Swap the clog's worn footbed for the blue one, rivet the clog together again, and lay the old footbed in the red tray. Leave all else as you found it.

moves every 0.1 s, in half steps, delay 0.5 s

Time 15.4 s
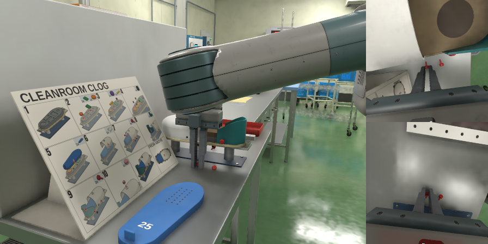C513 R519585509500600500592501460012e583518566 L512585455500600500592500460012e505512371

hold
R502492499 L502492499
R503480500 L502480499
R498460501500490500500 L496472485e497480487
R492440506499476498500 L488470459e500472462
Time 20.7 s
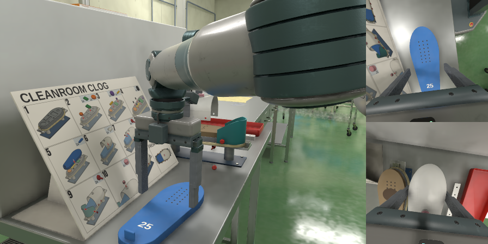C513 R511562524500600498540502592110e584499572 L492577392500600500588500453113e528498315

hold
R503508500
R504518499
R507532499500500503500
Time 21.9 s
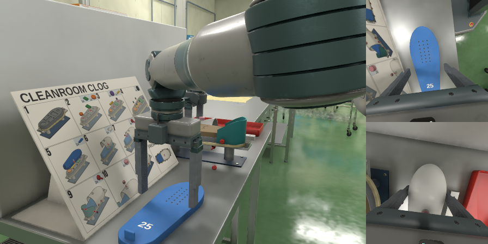C513 R513583533499600500540500592110e588508574 L492577392500600500588500453113e528498315

R503500500500500500518
hold
R503500500
hold
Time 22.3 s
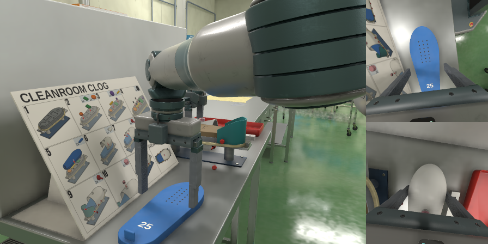C513 R513584533499600500540500592110e587508574 L492577391500600500588500453113e528498315

R503490500
R503476500
R504450499
R508422497
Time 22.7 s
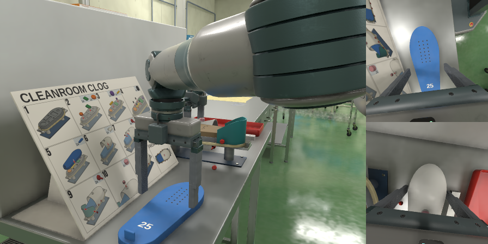C513 R513584533499600501540500591128e587508574 L492577392500600500588500453113e528498315

R514400486500500497500
R525388470505500493500
R532392444504498492482
R532410421
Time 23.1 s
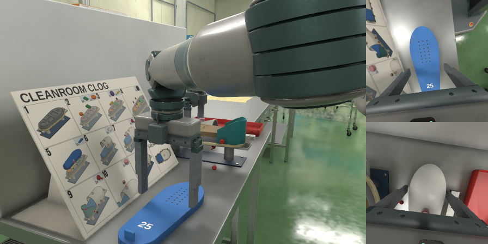C513 R513580532499600501540500591128e587507574 L492577392500600500588500453113e528498315

R525440396500500497500
R516474375497502502500
R509490360495500507500
R506492353
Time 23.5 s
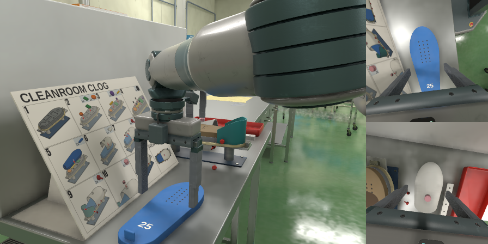C513 R516562527501600502540497592111e585497574 L492577392500600500588500453113e528498315

R504492359
R501502375
R501512408
R501514446497500500500
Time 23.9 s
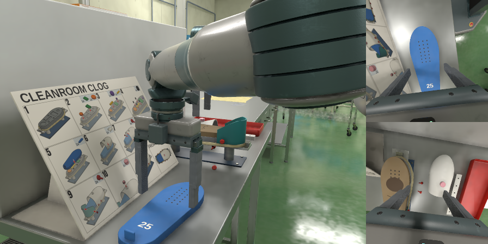C513 R519555507500600502540498591110e577494567 L492577391500600500588500453113e528498315

R501508479
hold
hold
hold
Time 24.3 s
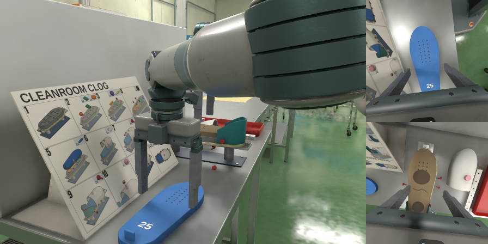C513 R518555484500600501540499592110e567495553 L492577391500600500588500453113e528498315

hold
R504510499 L503508500
R506522501 L503520500
R508536501500498500500 L503536500
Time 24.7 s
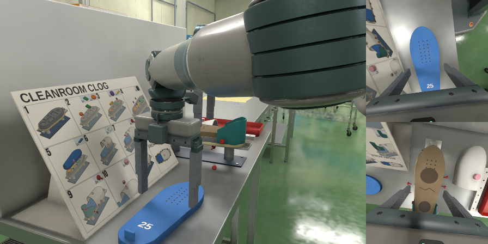C513 R518556481500600500540500592110e566496551 L492577392500600500588500453113e528498315

R508540501 L502542499
R507530499 L502534499
R504516499 L502518499
L500504500498498501500
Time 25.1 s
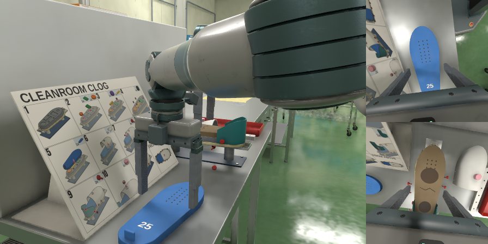C513 R518558481500600500540500592110e566497551 L492578391500600500588500453113e528499315

R503500500500500500460 L501498502498498501460
R503498500500500500460 L501498502500500500460
R503498500500500500460 L501498502500500500460
R503498500500500500490 L503498500500500500490
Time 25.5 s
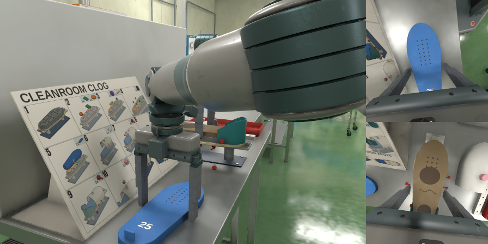C513 R519564481500600500539500592110e566500551 L492585391500600500588500453113e528501315

R503498500499500498490 L503498500500500500490
R503492500498500497490 L503498500500500500490
R504488499495500494500
R504482499495500491500
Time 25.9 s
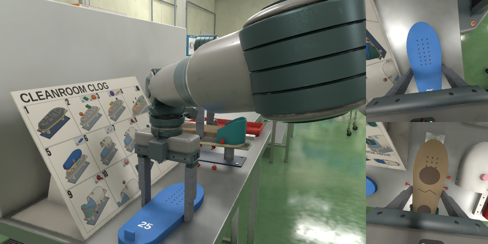C513 R519564481500600500539500592093e566500551 L492585391500600500588500453094e527502316

R502480499495500491500 L503494500
R498480501498500494500 L503476500
R492476503 L502454503e496480501
R489464506 L506438518
R488454507 L512434541503498500500
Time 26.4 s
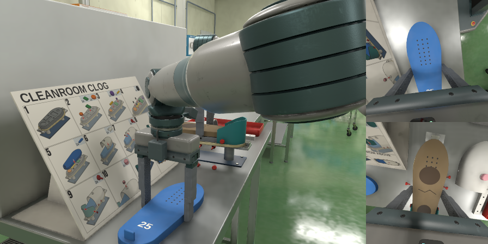C513 R519563481503600498540500592093e566500551 L492585391500600500588500453094e528502315

R483438511 L519434576506496501500
R482430519 L526432607508492501500
R499446544 L532432628510490500500
R519472572501500502500 L534432636510486500500e440486588
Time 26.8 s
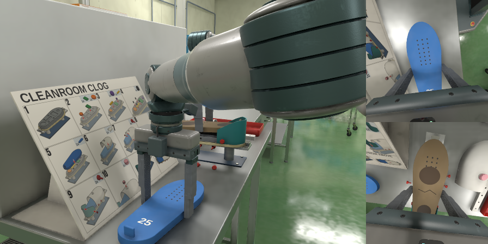C513 R518560481507600497539500592093e565498550 L492580391500600500588500453094e527499315

R537496596 L534438636506470498500
R544504605503502500500 L534444636500450497500
R552508614 L532450635495428497500
R557510623502502499500 L532454635492414496500
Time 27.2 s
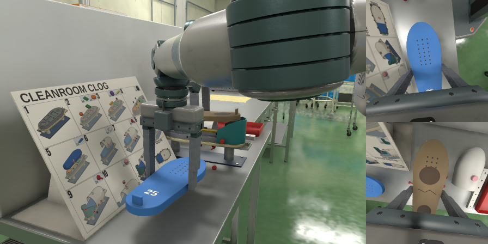C513 R515549483506600497539500592093e565491551 L495569405499600504590502456094e520497324

R561510633499502498500 L531456636491408495500
R564510636 L534456636491408495500e462474662
R561510635500504500500 L534456636491406495500e474470661
R561510635 L531460633492406496500e485470659
